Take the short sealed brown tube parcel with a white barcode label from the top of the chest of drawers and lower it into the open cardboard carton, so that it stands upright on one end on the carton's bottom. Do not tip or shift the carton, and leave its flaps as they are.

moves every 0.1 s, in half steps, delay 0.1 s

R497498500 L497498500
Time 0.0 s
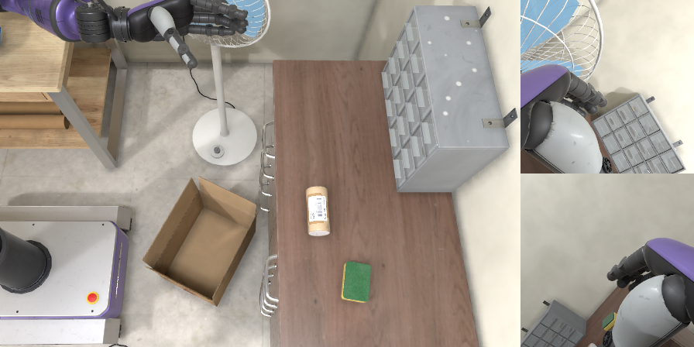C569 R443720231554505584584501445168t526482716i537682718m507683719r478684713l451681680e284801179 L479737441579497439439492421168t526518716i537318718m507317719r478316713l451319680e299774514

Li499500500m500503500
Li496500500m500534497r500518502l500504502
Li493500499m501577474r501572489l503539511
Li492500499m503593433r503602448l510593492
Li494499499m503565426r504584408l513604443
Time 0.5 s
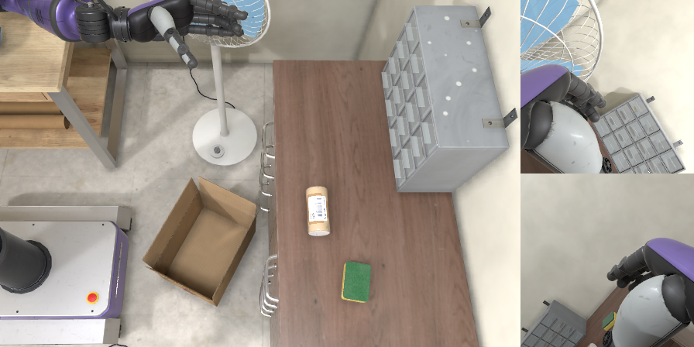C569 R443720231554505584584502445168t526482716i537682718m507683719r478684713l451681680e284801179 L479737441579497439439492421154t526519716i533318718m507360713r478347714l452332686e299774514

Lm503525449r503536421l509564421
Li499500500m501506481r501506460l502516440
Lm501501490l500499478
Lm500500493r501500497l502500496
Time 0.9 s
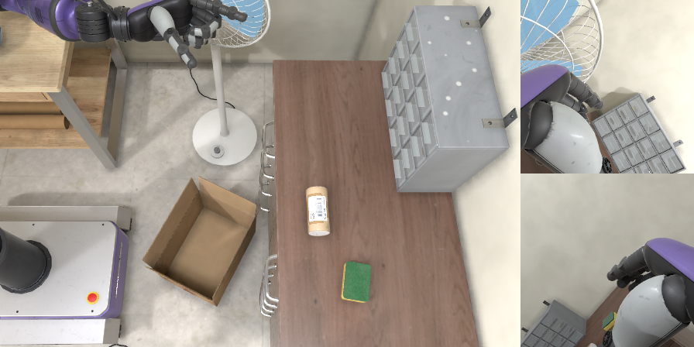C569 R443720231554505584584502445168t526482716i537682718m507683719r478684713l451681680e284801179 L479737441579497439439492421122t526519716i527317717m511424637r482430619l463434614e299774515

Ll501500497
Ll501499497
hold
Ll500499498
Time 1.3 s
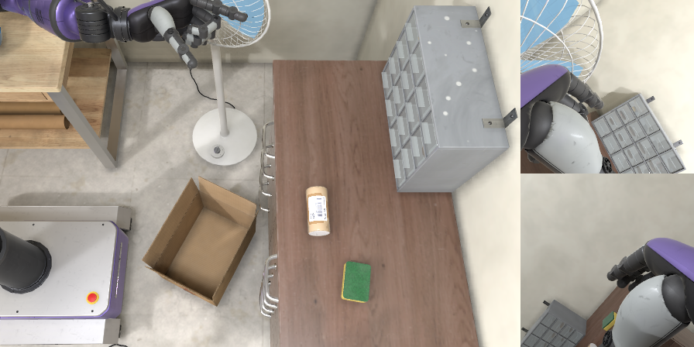C569 R443720231554505584584502445168t526482716i537682718m507683719r478684713l451681680e284801179 L479737441579497439439492421122t526519716i527317717m511424631r483430616l463433607e299774514

Ll500499498
hold
L497496490t500494501i500514502e526512487
L499488463503502500500t500488501i500519502e540530470
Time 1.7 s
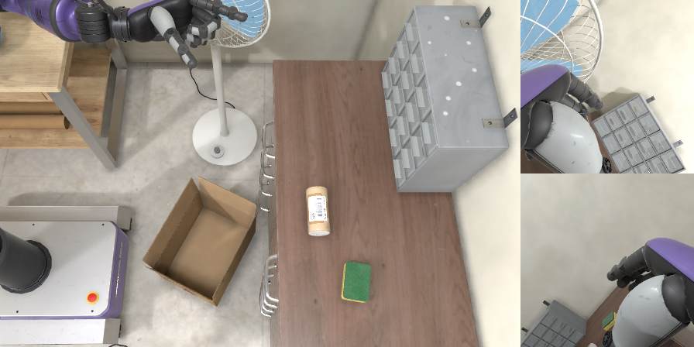C569 R443720231554505584584502445168t526482716i537682718m507683719r478684713l451681680e284801179 L479737441579497439439492421122t526519716i527317717m511424631r483430616l463432605e299774514

L502480435508506504500t500488501i500516501e563520476
L511476417516512508500t500487500i500512500
L520476415523518510500t500487500i500513500e600466513
L527482418527522512500t500488500i500513500e602474500
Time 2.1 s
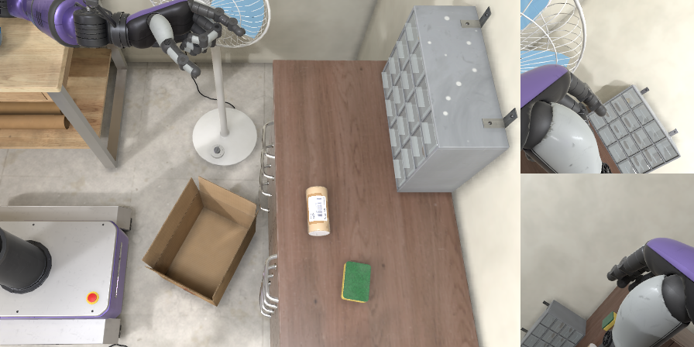C569 R443720231555505584584502445168t526482716i537682718m507683719r478684713l451681680e284801179 L481734429577503436436495423096t527504718i527339719m511424631r483430616l463432605e308776512

L532486418528524513500t500487500i500513500e603486482
L538488419530524512500t500488500i500512500e608494465
L541492424530524512500t500489500i500512500e614500453
L548498426530524512500t500489500i500505500e617508438
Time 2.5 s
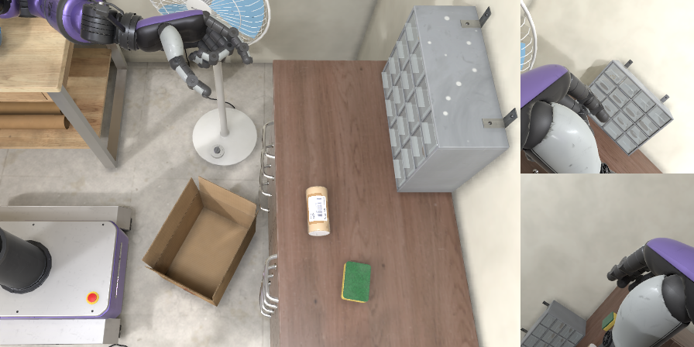C569 R443720231555505583584502445168t526482716i537682718m507683719r478684713l451681680e284801179 L487733410565523428425504434071t527487718i527357719m511424631r483430616l463432605e327774508

L552500428530524512500t500489500i500505500e619512421
L556500430529522510500t500489500i500504500e617512407
L558504431527520512500t500497500i500507500m500500498r500500499l500500499e614488422
L562510433526520510500i500501500m500500499r499500500e612460444
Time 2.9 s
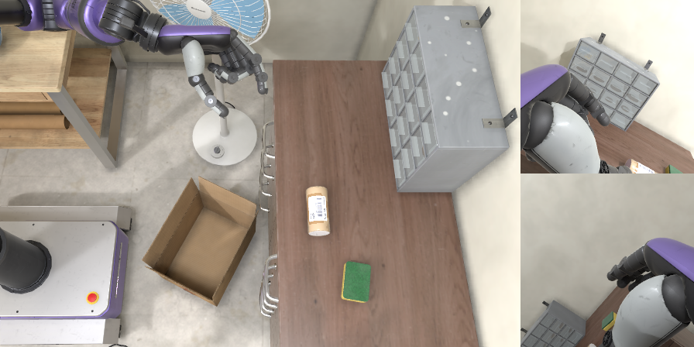C569 R443720231555506583584502445168t526482716i537682718m507683719r478684713l451681680e284801179 L498735394549544425414509450053t526473718i527365719m511424631r483430616l463432605e350775494

L564512436527518509500t500497500i500504500
L565516441527518509500t501484498i501514498m500500496r500499496l501499496
L568516444527518509500t500498500i499500500m500500501r500500501l501500500
L569520445527518509500i499494500r500500501
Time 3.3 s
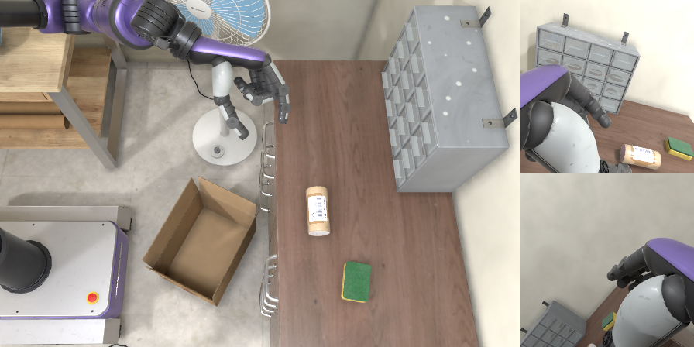C569 R443720231555506583583502445168t526482716i537682718m507683719r478684713l451681680e284801179 L511740380532563429406510467043t527467717i527372719m511424628r482430614l462432603e372764485

L571524448527516509500t499507501
L571528451527514509500
L570532452528514506500
L570536457527514504500
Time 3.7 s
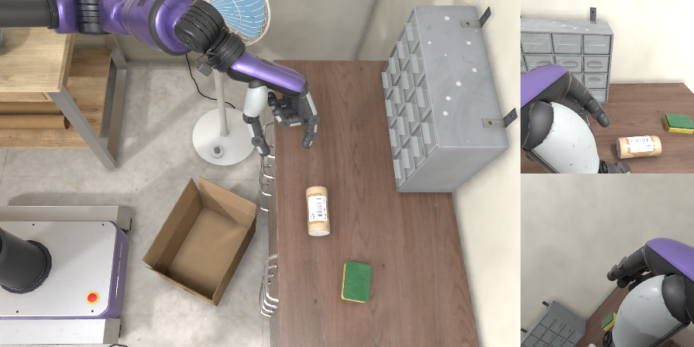C569 R443720231555506583583502445168t526482716i537682718m507683719r478684713l451681680e284801179 L525747369513579440401505485049t526470718i526367719m511424630r482430615l463432604e391749472

L571546461527512504500
L574554467522508503500
L568562474516504498500
L556564486
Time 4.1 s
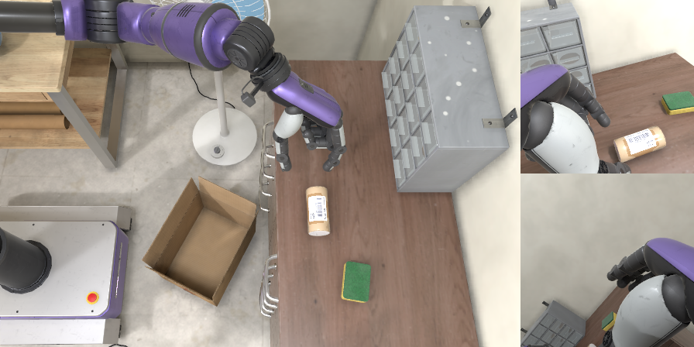C569 R443720231555506583583502445168t526482716i537682718m507683719r478684713l451681680e284801179 L539758360497589454400497501049t526470718i526366719m511424630r482430615l463432604e406734453

L537554499503492490500
L517530505
hold
hold
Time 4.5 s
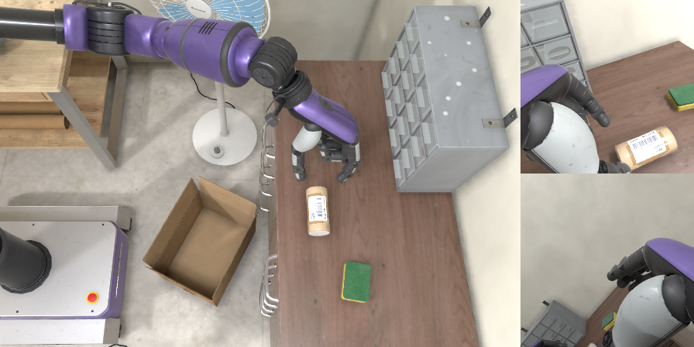C569 R444720231555506584584502445168t526482716i537682718m507683719r478684713l451681680e284801179 L548769359496590458400497503049t526470718i526366719m511424630r482430615l463432604e408732444

hold
L497524492500498497500t500498500i500502500e507500477
L498546484
L495560478499498498500
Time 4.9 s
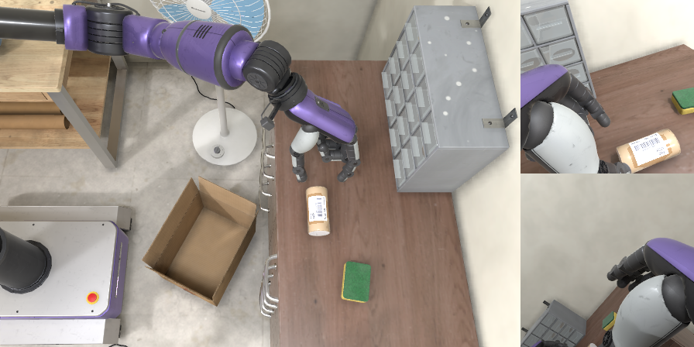C569 R443720231554505584584502445168t526482716i537682718m507683719r478684713l451681680e284801179 L549770358501591458400501500048t526469718i526367719m511424630r482430615l463432604e407735446

L495558481
L495550481
L496540485
L497528487
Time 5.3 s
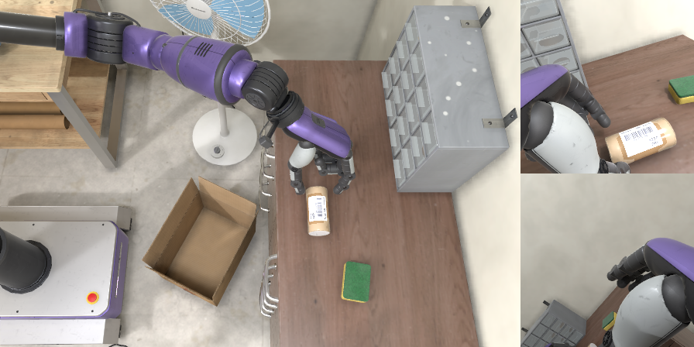C569 R443720231554505584584502445168t526482716i537682718m507683719r478684713l451681680e284801179 L548783354501591458400501500046t526468718i526368719m511424630r482430615l463432604e405740443

L497522492
L496510495
hold
L497496500
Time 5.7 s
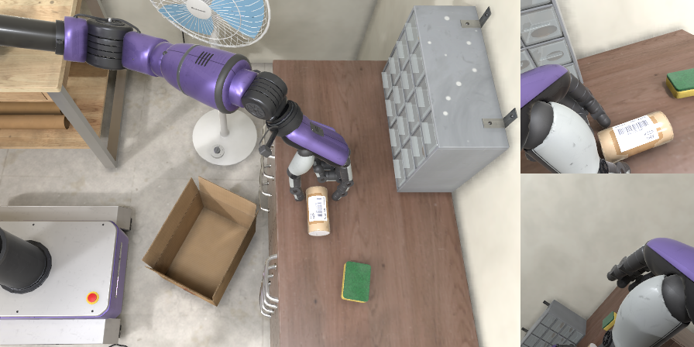C569 R443720231554505584584502445168t526482716i537682718m507683719r478684713l451681680e284801179 L548788352501591458400501500046t526468718i526368719m511424630r482430615l463432604e405743441

hold
hold
hold
L496494501
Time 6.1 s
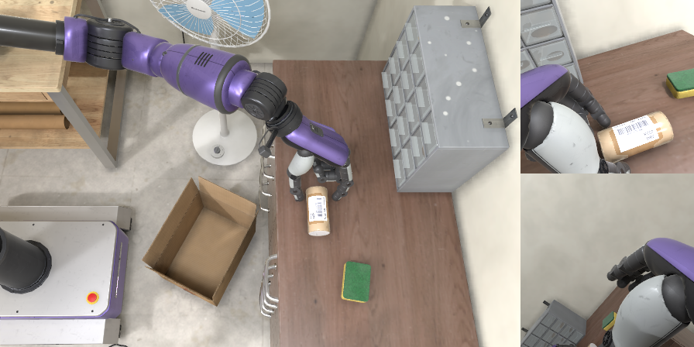C569 R443720231554505584584502445168t526482716i537682718m507683719r478684713l451681680e284801179 L548788352501591458400501499046t526468718i526368719m511424630r482430615l463432604e405743441

hold
hold
hold
Lt500495500i500503500
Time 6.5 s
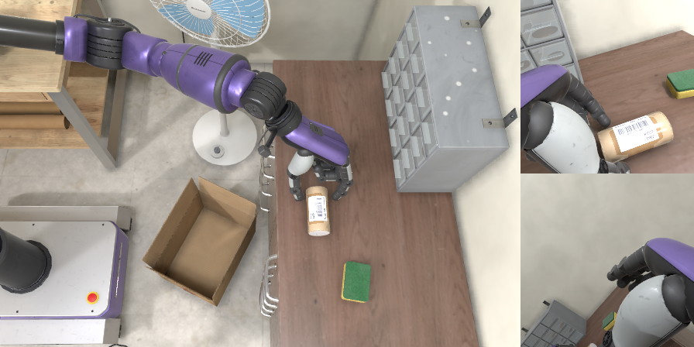C569 R443720231554505584584502445168t526482716i537682718m507683719r478684713l451681680e284801179 L548788352502591458400501499046t526468718i526368719m511424630r482430615l463432604e405743441

Li500504500
Lt500495500i500504500
Lt500495500i500504500
Lt500494500i500504500
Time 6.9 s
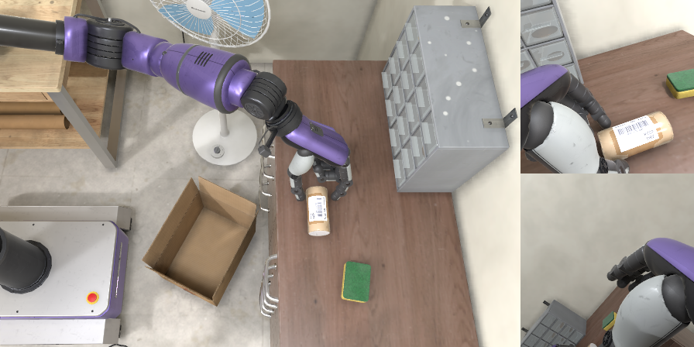C569 R443720231554505584584502445168t526482716i537682718m507683719r478684713l451681680e284801179 L548788352501591458400501499040t526463718i527371719m511424630r482430615l463432604e405743441

Lt500494500
Lt500493500i499504500
Lt500493500i499504500
Lt500494500
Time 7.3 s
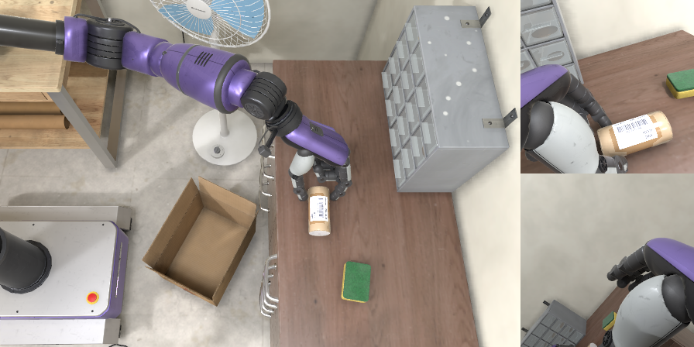C569 R443720231554505584584502445168t526482716i537682718m507683719r478684713l451681680e284801179 L548788352501591458400501499031t526456718i527375719m511424630r482430615l463432604e405743441

Lt500497500i500502500m500500499r500500499l500500499
Lm500500496r500499497l500499497
Lm500500495r500499496l501499496
Lm500500496r500499496l501499497
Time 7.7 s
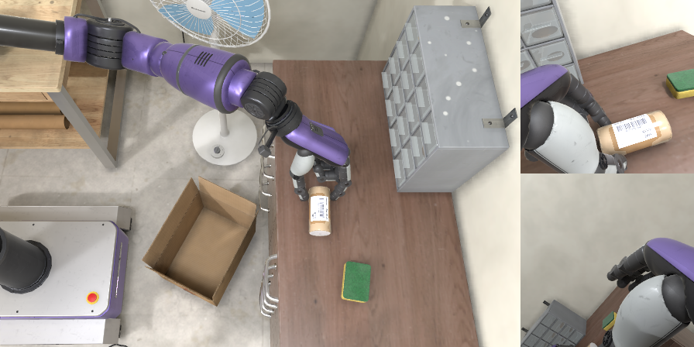C569 R443720231554505584584502445168t526482716i537682718m507683719r478684713l451681680e284801179 L548788352501591458400501499029t526454718i526375720m511424628r483430614l462432603e405743441

hold
L496496498
L496486495501500502500m500500498r500500499l500500499
L494474489502502503500
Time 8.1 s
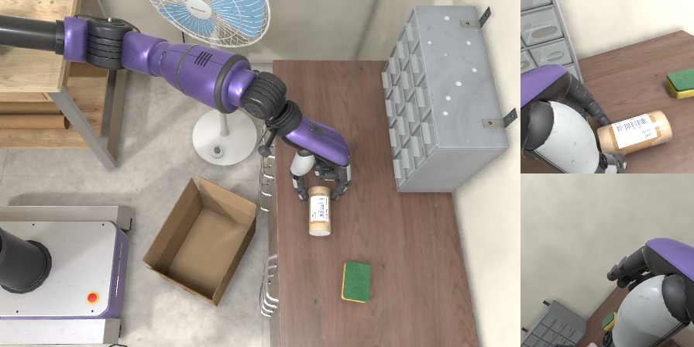C569 R443720231554505584584502445168t526482716i537682718m507683719r478684713l451681680e284801179 L548788352501591458400501499029t526454718i526375720m511424624r483429610l463431600e405743441

L496460482
L495456478503502500500
L498452471504500499500
L497452464
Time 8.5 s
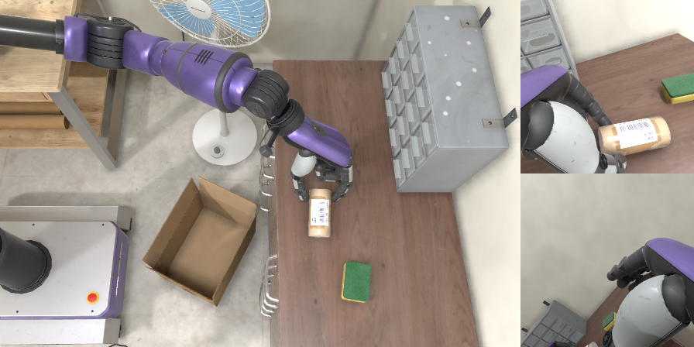C569 R443720231554505584584502445168t526482716i537682718m507683719r478684713l451681680e284801179 L548781349500591458400500500029t526454718i526375720m511424623r483429610l462431599e407739439

L497456454504500499500
L496460450e525456442
L497466448504500499500
L498472453503500500500
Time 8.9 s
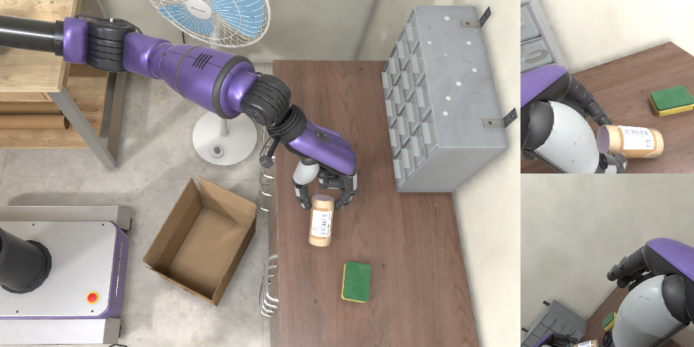C569 R443720231555505584584502445168t526482716i537682718m507683719r478684713l451681680e284801179 L548773340500592461400500500029t526454718i526375720m511424623r483429610l462431599e410733433

L495480453
L497486461502500499500
L495494478
L495498494
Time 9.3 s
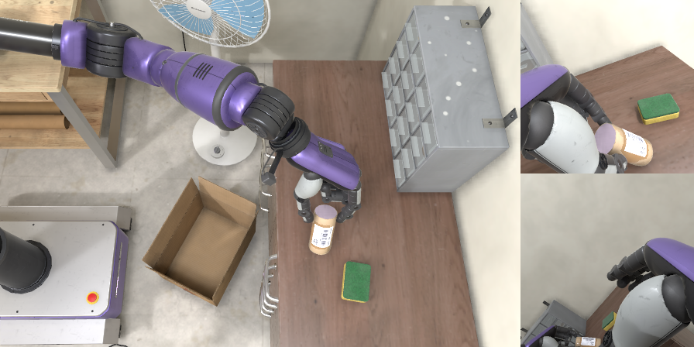C569 R443720231555505584584502445168t526482716i537682718m507683719r478684713l451681680e284801179 L548769330499593463400499500029t526454718i526375720m511424623r483429610l462431599e412728425

L496498501
hold
Lt501497499i501503499l501500500
Lt501493498i501508499m500499499r500499498l501500499
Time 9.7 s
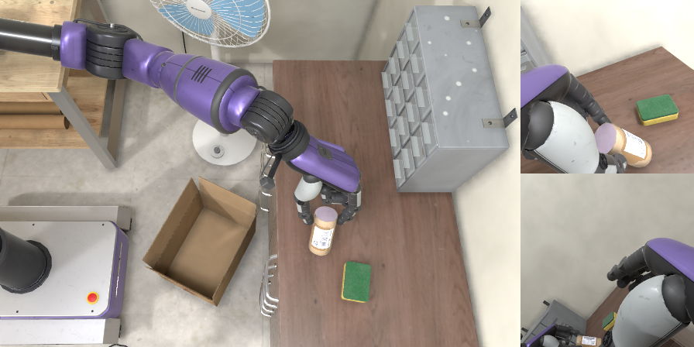C569 R443720231554505584584502445168t526482716i537682718m507683719r478684713l451681680e284801179 L548769330500593463400500500029t526454718i526375720m511424623r483429610l462431599e412728424

L494494499t501488497i501512498m500499495r500499495l501499496
L484478505t501487497i501513498m500500495l501499496
L469460512502498499500t501486497i501514497m500500495r499499495l501499496
L446452522503496500500m500500495r499499495l500499496
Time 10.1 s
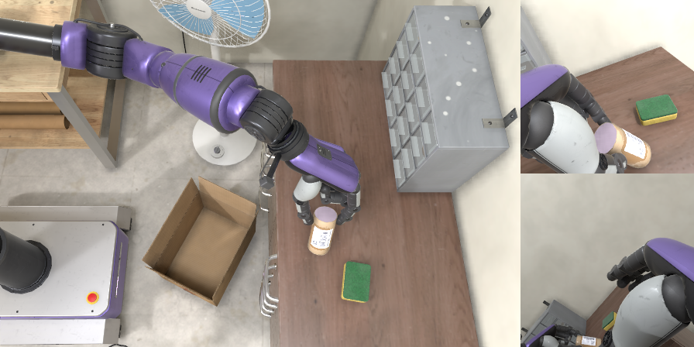C569 R444721231554505584584502445168t526482716i537682718m507683719r478684713l451681680e284801179 L547768330500593463400500500027t526453718i526376719m511423618r483428606l463429596e412729426

L427456530505494503500m500500495r499499495l500499496
L415466534509490508500m500499495r500499496l500499496e496500534
L408478535512486511500r500498497l500498497e500492526
L405488535514484514500m500498498
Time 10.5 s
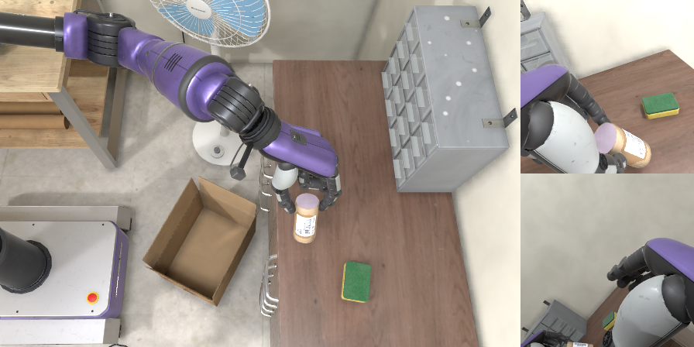C569 R443720231554505584584502446168t526482716i537682718m507683719r478684713l451681680e284801179 L533759336506594465400503492027t526453718i526376719m511423612r482428600l462428591e409733439

L405498535515486516500r499497498
L406510536516486518500
L406520536518484516500
L408526535518484516500e500500497
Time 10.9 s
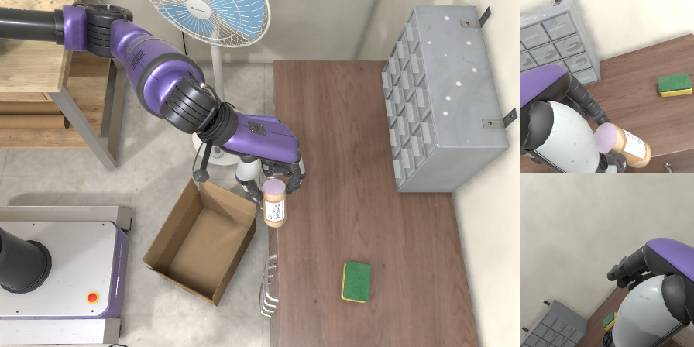C569 R443720231554505584584502446168t526482716i537682718m507683719r478684713l451681680e284801179 L513758345508596473403501476028t526453718i526376719m511421610r482425598l461426589e406737447

L409532534518484516500e502500496
L412540534518484516500e499506493
L415550532516484518500
R497498500 L421556529518482516500
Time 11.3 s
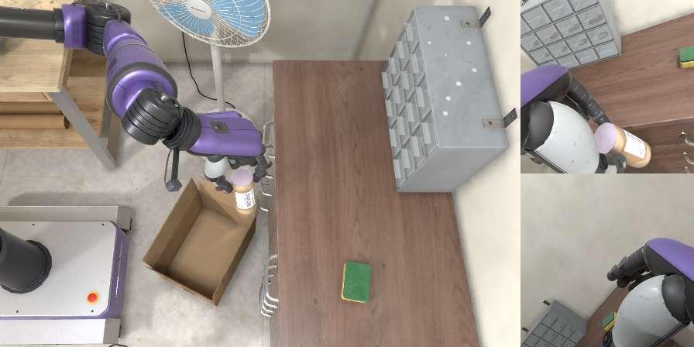C569 R443720231554505584584502446168t526482716i537682718m507683719r478684713l451681680e284801179 L494765353507598483408500462028t526453718i526376719m511421610r482425598l461426589e403741452

L424566527518480516500
L432574524517480515500e500510487
L437580520518482513500e515466506
L447582519517482512500e526434510
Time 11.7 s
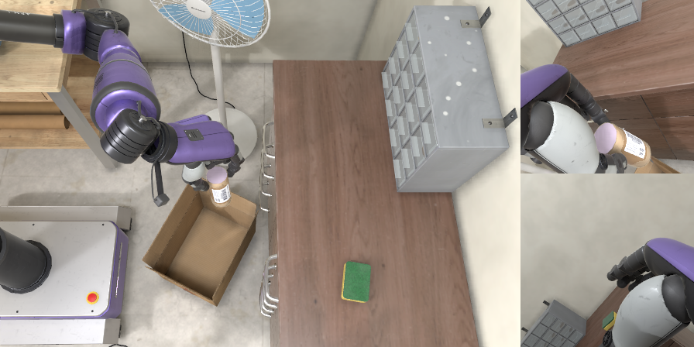C569 R443720231554505584584502445168t526482716i537682718m507683719r478684713l451681680e284801179 L477779359503600492415498448028t526453718i526376719m511421610r482425598l461426589e400748452

L454586519516480513500e528434500
L460592517516480513500e525452483
L467596513514480514500e522470470
L475596510512484511500e521470465
